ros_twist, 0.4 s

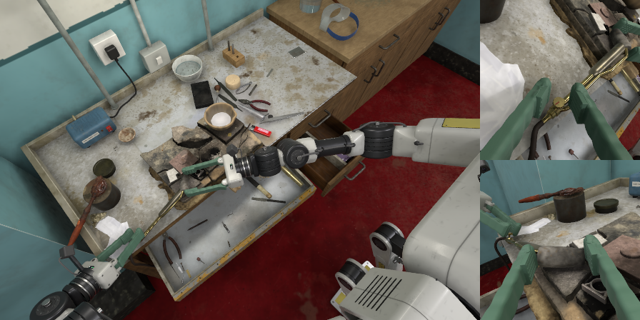R 735 394 59, 48 87 -10, 87 -48 -2, 58. L 716 609 36, 40 -77 -51, -66 -62 42, 23. Camera 359 473 808, 38 -29 -88, -65 -76 -4

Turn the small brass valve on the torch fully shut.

right_twist: {linear: {x: 0.000, y: 0.000, z: 0.000}, angular: {x: 0.00, y: 0.00, z: 0.00}}
right_gripper: {position: 0.048}
left_twist: {linear: {x: 0.003, y: 0.000, z: 0.001}, angular: {x: 0.20, y: 0.14, z: 0.52}}
left_gripper: {position: 0.023}
